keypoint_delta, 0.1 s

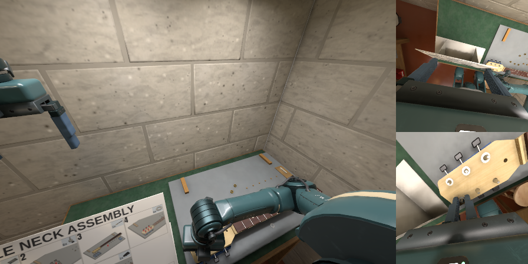R 12 541 155, -2 100 0, 100 2 2, 14. L -314 162 198, 0 100 0, 93 0 37, 110. Base. Head -22 32. Camera 610, 0 53 85, 100 0 0

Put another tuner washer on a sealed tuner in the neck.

R500506500504500500495500500 L500500500 B500500500
